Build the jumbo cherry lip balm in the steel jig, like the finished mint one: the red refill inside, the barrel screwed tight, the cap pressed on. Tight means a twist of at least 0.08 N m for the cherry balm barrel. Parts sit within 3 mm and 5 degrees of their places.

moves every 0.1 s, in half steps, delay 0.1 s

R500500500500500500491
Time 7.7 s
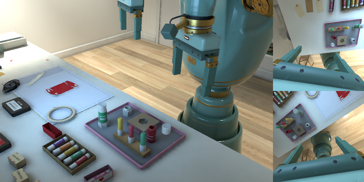C530 R494569476500600499459501591110e472519543 L532575391500600500458500591110e598492381

R502502499
R501508497500498500492 L501498502
R500518489
R499528483500496500492
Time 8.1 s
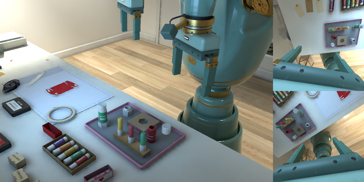C530 R494570475500600499458501591092e472519543 L532575391500600500458500591110e598492381

R499538477500494500500
R498546470500494500491
R498552466498494501500
R499558463498492501492
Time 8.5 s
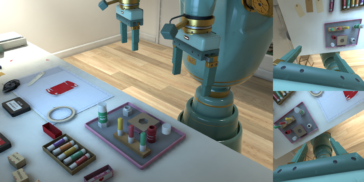C530 R493580469501600500455501589075e472524538 L532575391500600500458500591110e598492381

R498562460500492500500
R497564458500492500491
R498566460498490501500
R498568461498490501491e516548467
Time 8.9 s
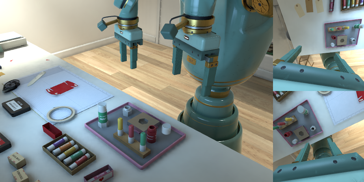C530 R492596459501600500448501586058e475533528 L532575391500600500458500591110e598492381

R498568466498492501500
R499568472498492501500
R500564480498492501500
R502562488498492501500
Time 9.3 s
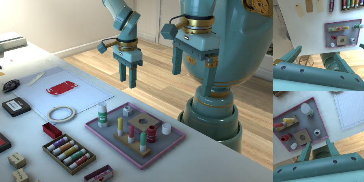C530 R492611453501600500443501582049e479543522 L532575391500600500458500591110e598492381

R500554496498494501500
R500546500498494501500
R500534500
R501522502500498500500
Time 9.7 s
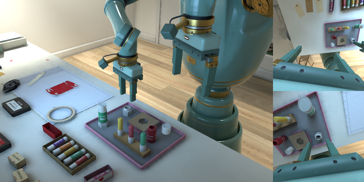C530 R492621452501600499440501580049e481549521 L532575391500600500458500591110e598492381

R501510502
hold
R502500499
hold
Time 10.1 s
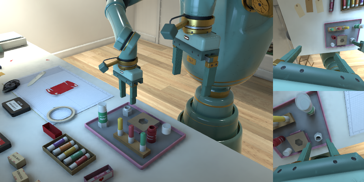C530 R492622453501600500439501579049e481550520 L532575391500600500458500591110e598492381

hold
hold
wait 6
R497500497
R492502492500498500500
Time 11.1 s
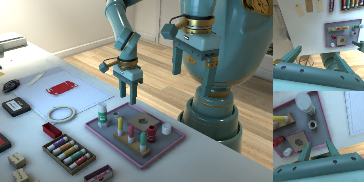C530 R492622452501600499439501579049e481550520 L532575391500600500458500591110e598492381

R487504484
R480504478500498500500
R475504474
R475506472499496503500
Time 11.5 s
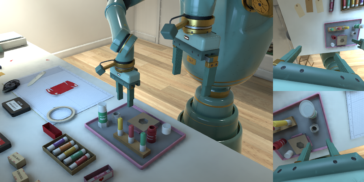C530 R489623449501600500438501579049e483550517 L532575391500600500458500591110e598492381

R473510473
R474514476500498500500
R483522481500496500500
R492526491
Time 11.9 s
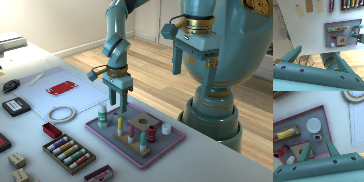C530 R483626443501600500437501577049e488551511 L532575391500600500458500591110e598492381

R497522497
R498514501
hold
hold
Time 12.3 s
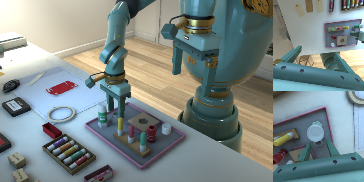C530 R482630442501600500435501576049e491554509 L532575391500600500458500591110e598492381

hold
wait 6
R501502502
R501504502
R501508502
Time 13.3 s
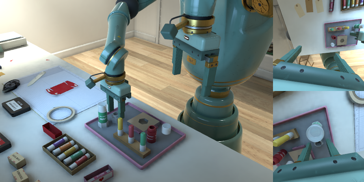C530 R482631442501600500435501576049e491554509 L532575391500600500458500591110e598492381

R502508499498498501500
R502510499
R501508502
R500506500
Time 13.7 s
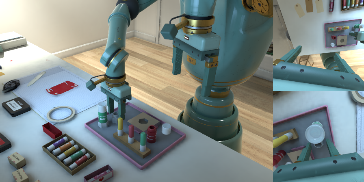C530 R482633442500600499435501576049e491556509 L532575391500600500458500591110e598492381

R500502500
hold
hold
R500498500500500500492
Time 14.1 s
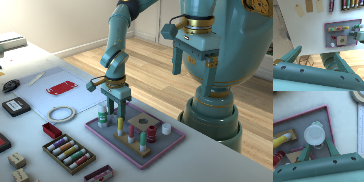C530 R482634442500600499435501576049e492556509 L532575391500600500458500591110e598492381

hold
R500500500500500500492
R501500502500500500492
R503498501500500500492
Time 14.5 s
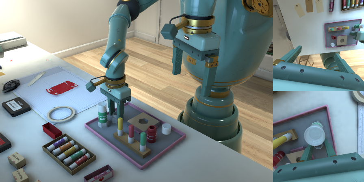C530 R482634442500600499435501576033e492556509 L532575391500600500458500591110e598492381

R500498500500500500492
hold
hold
R501500502500500500492
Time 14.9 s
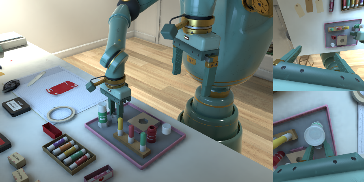C530 R482634442500600499435501576030e492556509 L532575391500600500458500591110e598492381

hold
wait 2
R500494500
R500490500
R503484501
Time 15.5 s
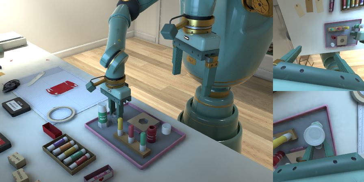C530 R482634442500600499435501576030e492556509 L532575391500600500458500591110e598492381

R503480501
R500474500500502500500
R503470501500506500500e492492506
R510470498500512500500
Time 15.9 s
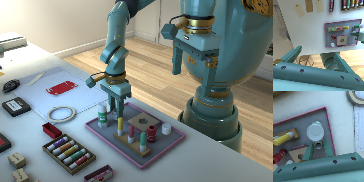C530 R482629442500600499436501577030e489553510 L532575391500600500458500591110e598492381

R520474496500518500500
R531482491500520500500
R539492490501520497500
R543498488501522497500
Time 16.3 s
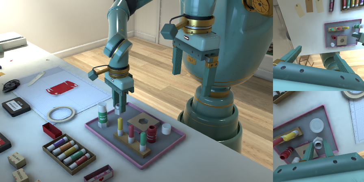C530 R487624441500600499447501585030e490552509 L532575391500600500458500591110e598492381

R545498489500522500500
R545498489500522500500
R541498489500522500500
R541498489500520500500
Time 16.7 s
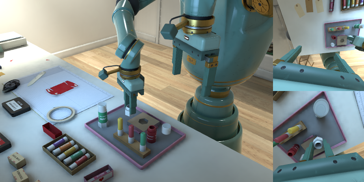C530 R497624438501600499462501592030e493553507 L532575391500600500458500591110e598492381

R539500490500518500500
R534504492500516500500
R530508494500514500500
R520514496
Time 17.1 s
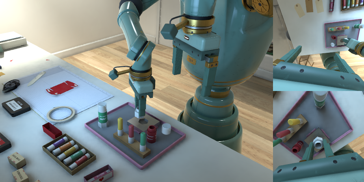C530 R505625436501600499474501597030e496554504 L532575391500600500458500591110e598492381

R507516497
R502514499
R501508502
hold
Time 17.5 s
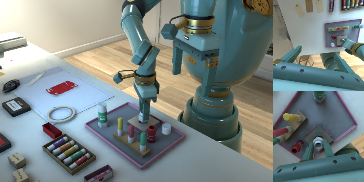C530 R507628435501600500476501597030e497556503 L532575391500600500458500591110e598492381

R500500500
R500500500
hold
hold
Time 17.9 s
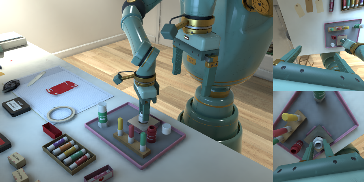C530 R507628435501600499476501597030e497556503 L532575391500600500458500591110e598492381

hold
R501500502
R501502502
R501504502
R500504500
R500504500
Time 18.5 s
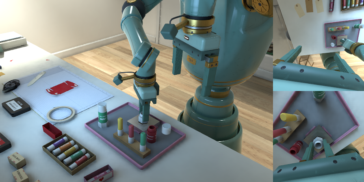C530 R506629436501600499476501597030e497556504 L532575391500600500458500591110e598492381

R501504502498502501500
R499506503
R498506501500500500500
R500506500
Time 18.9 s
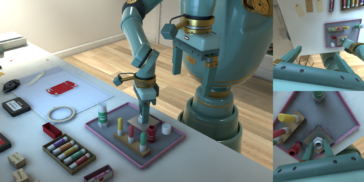C530 R506630436500600499477501597030e497557504 L532575391500600500458500591110e598492381

R500506500
R501506502
R503504501
R502504499
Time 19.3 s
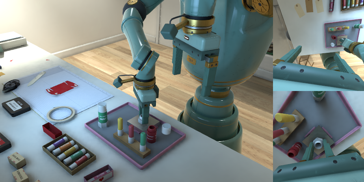C530 R506632436500600499477501597030e498558504 L532575391500600500458500591110e598492381

R500502500
R500498500
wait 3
R501500502
hold
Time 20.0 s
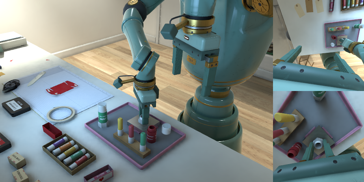C530 R506632435500600499477501597030e498558504 L532575391500600500458500591110e598492381

R500500500500500500517
hold
hold
R501496502
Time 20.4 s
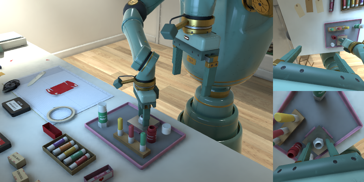C530 R506632435500600499477501597047e498558503 L532575391500600500458500591110e598492381

R501490502
R501482502
R503474501
R500464500
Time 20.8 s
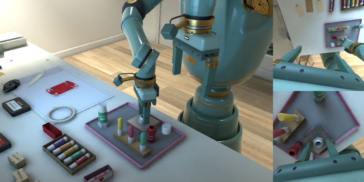C530 R506629436500600499477501597047e497557504 L532575391500600500458500591110e598492381

R500454500
R501448506500498500500
R497444514500496500500
R489450529500492500500
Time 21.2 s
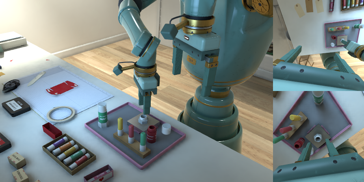C530 R506618437500600499475501597047e492549506 L532575391500600500458500591110e598492381

R481460547500484500500
R478472560500480500500
R475478568502478499500e454486559
R474480570502476499500
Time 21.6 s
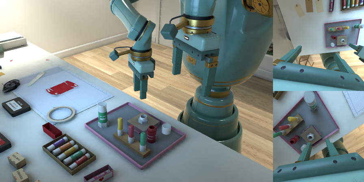C530 R501611449500600498462502593047e482544517 L532575391500600500458500591110e598492381

R473480573502476499500
R473478573502476499500
R472478571502476499500
R471480569502478499500
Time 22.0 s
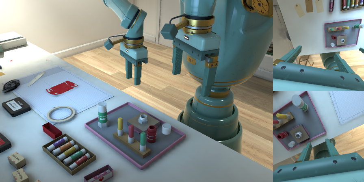C530 R495606464500600498446502584047e474539531 L532575391500600500458500591110e599492381

R473482568502478499500
R476482565502478499500
R478482560502480499500
R480484554501482502500e491488554
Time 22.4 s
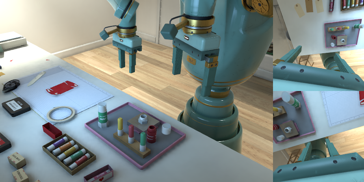C530 R490602476501600498435502576047e471535542 L532575391500600500458500591110e598492381

R482486549501484502500
R483488542502488499500
R486490532502490499500
R491492524502492499500
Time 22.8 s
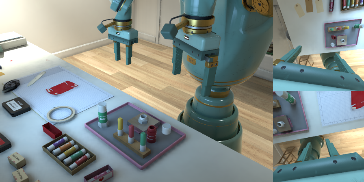C530 R486599487500600499426501567047e469532555 L532575391500600500458500591110e598492381

R495494518500494500500
R498496510
hold
hold
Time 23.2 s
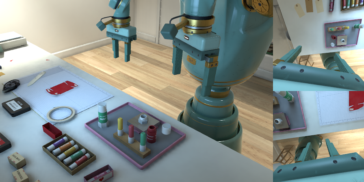C530 R485598489500600499424501565047e469531558 L532575391500600500458500591110e598492381

hold
L502498499
L504498494500498500500
L511498484501494502500
L518496472501490502500
L526498465501488502500
